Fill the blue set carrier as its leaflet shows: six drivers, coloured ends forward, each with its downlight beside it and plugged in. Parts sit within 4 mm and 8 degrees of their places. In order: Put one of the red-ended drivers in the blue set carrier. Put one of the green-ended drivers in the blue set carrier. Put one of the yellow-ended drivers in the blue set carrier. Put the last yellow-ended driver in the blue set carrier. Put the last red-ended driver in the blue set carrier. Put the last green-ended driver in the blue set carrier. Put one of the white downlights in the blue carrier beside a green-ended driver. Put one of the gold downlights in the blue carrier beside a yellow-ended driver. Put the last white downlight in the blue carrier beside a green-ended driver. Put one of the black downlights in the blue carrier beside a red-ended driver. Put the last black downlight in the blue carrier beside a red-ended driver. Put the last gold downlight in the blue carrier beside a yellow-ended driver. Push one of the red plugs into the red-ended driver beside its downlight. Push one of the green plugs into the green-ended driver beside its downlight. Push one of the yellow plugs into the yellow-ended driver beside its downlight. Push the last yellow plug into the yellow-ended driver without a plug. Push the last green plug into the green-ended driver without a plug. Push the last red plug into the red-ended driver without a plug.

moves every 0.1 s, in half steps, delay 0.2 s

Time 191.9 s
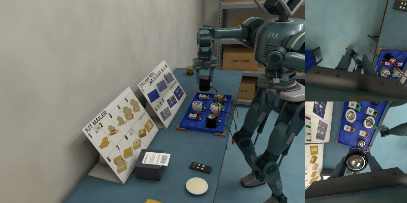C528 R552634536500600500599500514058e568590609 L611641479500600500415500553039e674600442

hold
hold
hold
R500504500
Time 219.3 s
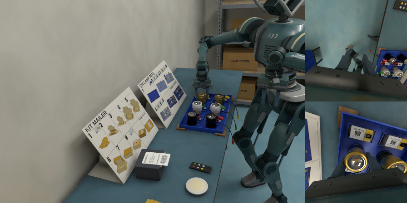C528 R560691603500600501600500507058e580621674 L611641479500600500415500553039e674601442

R500500500
hold
hold
R500500500498500499515
R500500500498500499510
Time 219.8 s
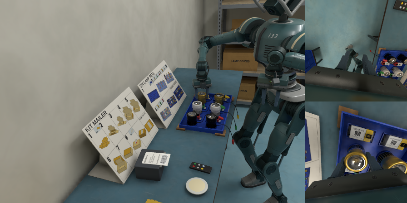C528 R560691603500600501600500507058e580621674 L611641479500600500415500553039e674601442

hold
hold
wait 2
R500488500
R500472500500500500506e495482503
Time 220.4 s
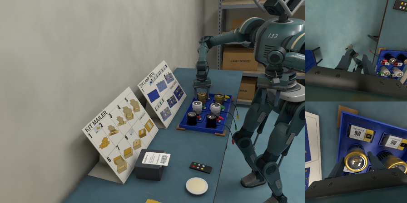C528 R560691603500600500600500507068e580621674 L611641479500600500415500553039e674601442

R500450500
R502436501
R502424499500500500496
R502420499
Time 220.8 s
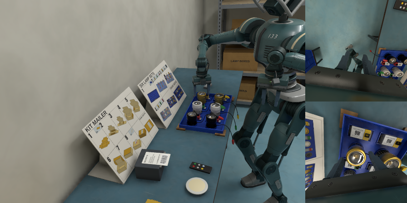C528 R560682603500600499600500507074e580617675 L611641479500600500415500553039e674601442

R504416499502500501495
R507416498
R507416498500500500495
R507420496
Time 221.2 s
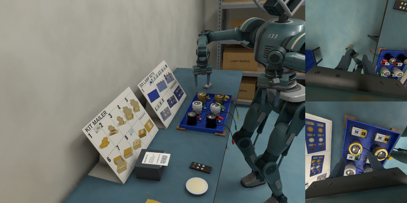C528 R561664603500600500600500507065e579610676 L611641479500600500415500553039e674601442

R505438497501500498495
R501458496
R500480500500500500495
R500494500
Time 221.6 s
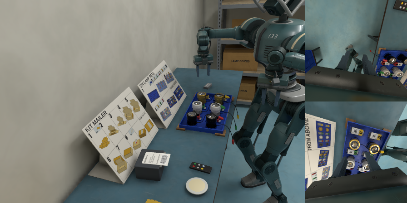C528 R562651602500600500600500507055e578605675 L611641479500600500415500553039e674601442

R500500500500500500495
hold
R500500500500500500495
B500503497
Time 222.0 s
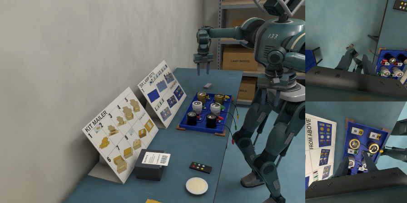C528 R562650602500600500600500507045e578605675 L611641479500600500415500553039e674601442

B499508492
B497514486
R501500498 B496519480
B496524475
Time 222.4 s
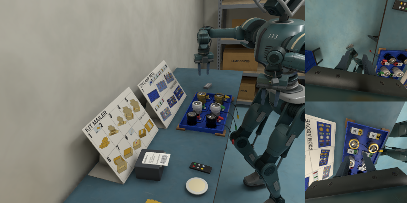C528 R564650601500600500600500505040e581605674 L610641478500600500416500555039e672601440

B496528471
B495532468
B494534465
B494536463
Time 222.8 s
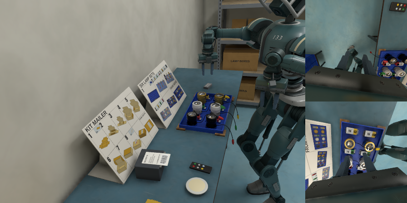C528 R570650599500600500600500497040e593605670 L606641472500600500421500562039e665601429

B494537461
B494538461
B494536463
B495534465
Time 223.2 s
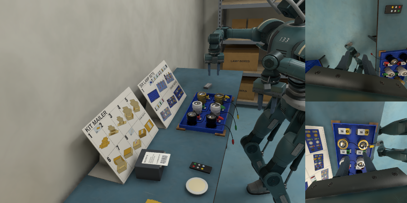C528 R579650595500600500599500485040e610605663 L600641465500600500429500570039e654601415

B495532467
B495529470
B496524475
B497520480
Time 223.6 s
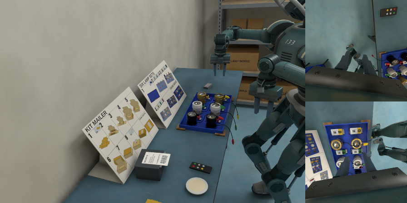C528 R586650590500600500597500476040e624605655 L594641459500600500436500577039e643601404

B497514485
B498509490
hold
hold
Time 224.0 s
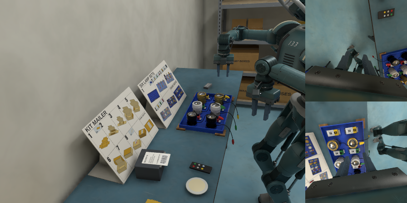C528 R589650588500600500596500471040e630605651 L591641456500600500440500580039e637601399

hold
R500506500 L500504500
R500518500e500518500 L500518500e500518500
R500534500e500536500 L500536500e500536500
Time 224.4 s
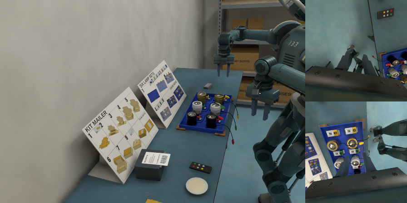C528 R589650588500600500596500471040e630605651 L591641456499600500440500580039e637601399

R500548500e500546500 L500550500e502546501
R500552500e500546500 L500552500e502544499
R500550500e500546500 L500548500e502544501
R500544500e500544500 L500542500e500542500
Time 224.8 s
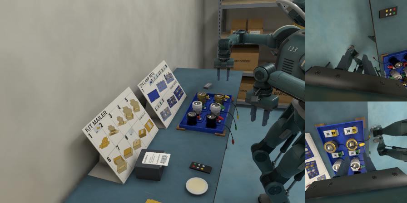C528 R589660588500600500596500471040e630613651 L591651456500600500440500580039e638609399

R500540500e500542500 L500540500e500542500
R500536500e500540500 L500536500e500542500
R500524500e498530499 L500524500e498536501
hold
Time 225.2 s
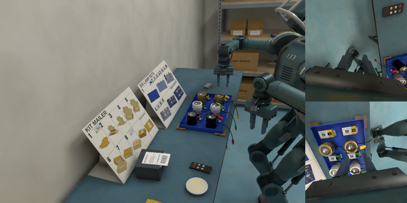C528 R589669588500600500596500471040e630623651 L591659456499600500440500580039e638618399

hold
hold
hold
hold
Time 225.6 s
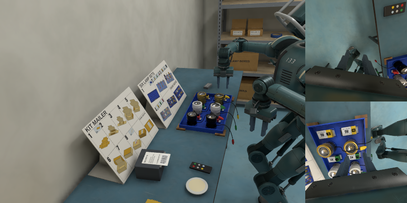C528 R589669588500600500596500471040e630624651 L591660456499600500440500580039e637620399

R496500484500500500503
R489498466500500500494
R479496442
R472494423500500500495
R469494418500504500497
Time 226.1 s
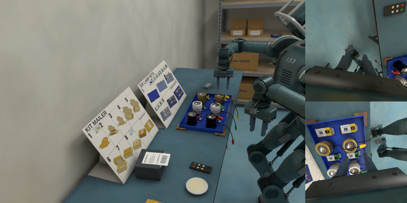C528 R588669583500600500596500471038e624624646 L591660456499600500440500580039e637620399

R472496425501508498500
R479500444504516495497
R486504461505524491500
R491506473505530489500
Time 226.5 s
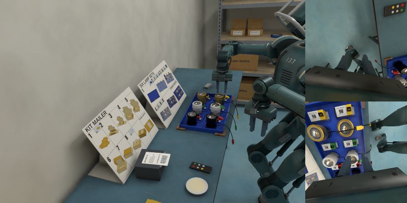C528 R582668567501600501594499467029e612624633 L591660456499600500440500580039e637620399

R492506477505534489500
R492504479506534487500e482488470
R492504479506534487500e482476470 Le500500500
R494504477506534487503
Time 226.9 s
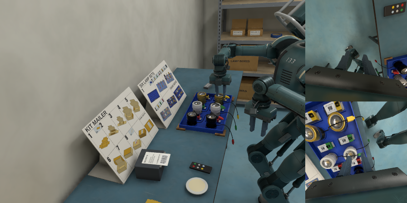C528 R580669561510599504584493446029e607624626 L591660456499600500440500580039e637620399

R494506477508534488500
R492504477507534490495
R492506477505534489494
R492504479506534487500e487488471
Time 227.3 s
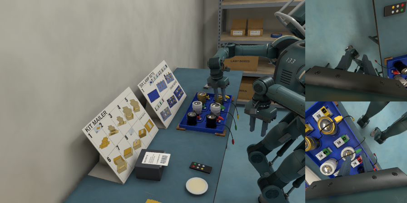C528 R578670557521598505567489427031e603622619 L591660456500600500440500580039e637620399

R492504477506534487500e487478471
R492502477505534489500
R492502477505534489500
R492504477506534487500 L500500500
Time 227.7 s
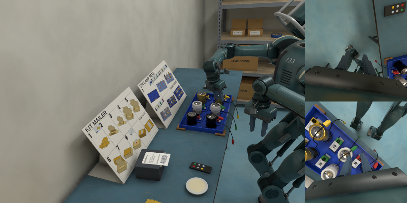C528 R576671552530595503548488413026e601620614 L591660456500600500440500580039e637621399

R493504475506532487503
R493504475508532488500
R493504475508534488497
R491504474506534487500
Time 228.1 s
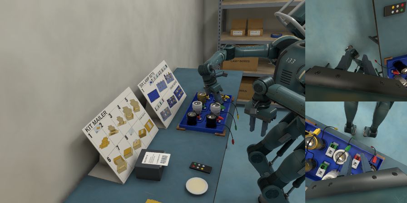C528 R574672547539592498521489403029e599621607 L591660456499600500440500580039e637621399

R490504476505534489500
R491504474505534489500
R491504474506534487500
R491502474506534487500
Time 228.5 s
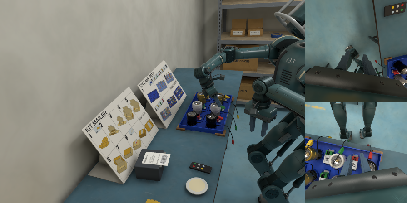C528 R572673542546588492495493400024e598623601 L591660456499600500440500580039e637621399

R491504474508534488500
R491506474507532490503
R491512474505528491500
R491520474502520492495
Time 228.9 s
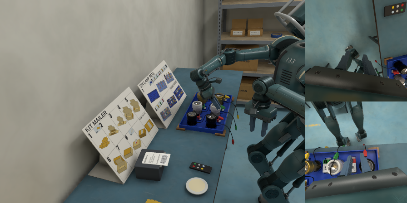C528 R570673536551584484470499404025e597624596 L591660456499600500440500580039e637621399

R490528476501510496500
R492526483
R495520488
R497510495
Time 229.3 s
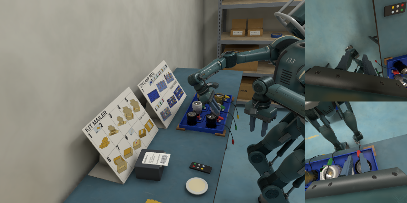C528 R568678531553582479459503409022e597627591 L591660456500600500440500580039e637621399

R499504498500502500500
R500502500
R500500500500500500500
R500500500
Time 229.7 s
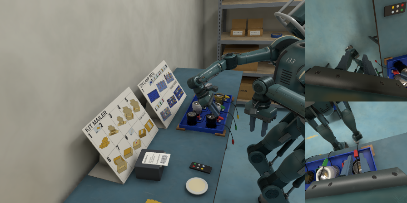C528 R568680530553582479458503409022e597628590 L591660456499600500440500580039e637621399

hold
hold
R502504499
R504508499
R507514498
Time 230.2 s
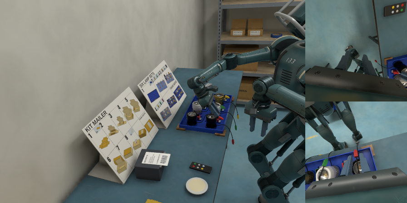C528 R568680530553582479459503409022e597628590 L591660456499600500440500580039e637621399

R509518496
R512520495
R512518495
R509514496
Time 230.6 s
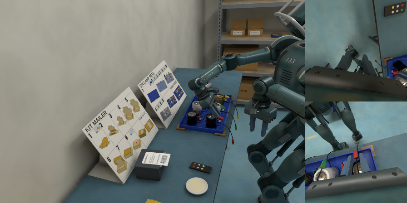C528 R569683529553582479459503409022e597630590 L591660456499600500440500580039e637621399

R506508500
R504504501
hold
R500502500
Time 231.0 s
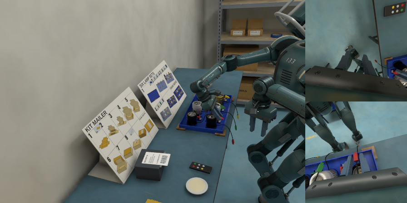C528 R572686529553582479459503409022e597631591 L591660456499600500440500580039e637621399

hold
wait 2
R500500500500500500478
hold
hold
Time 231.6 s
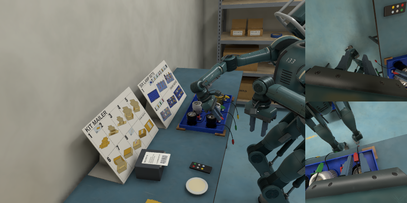C528 R572686529553582479459503409022e598631591 L591660456499600500440500580039e637621399

hold
hold
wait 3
R500496500
R498490499
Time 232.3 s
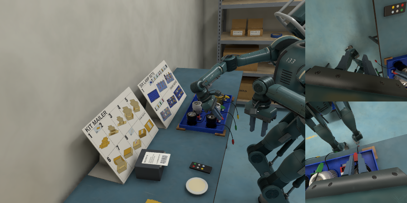C528 R572686529553582479459503409012e598631591 L591660456499600500440500580039e637621399

R498482501499498502500
R497478503498494506500
R493478509495486511500
R492480512493480517500
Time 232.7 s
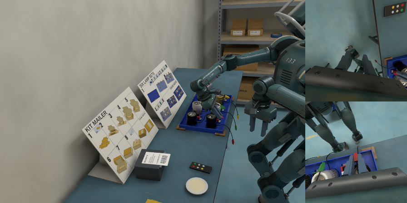C528 R571683529551583479460502408012e597630592 L591660456500600500440500580039e637621399

R491482516492476521500
R489484518490474522500
R489490518490474522500
R489494518491474523500
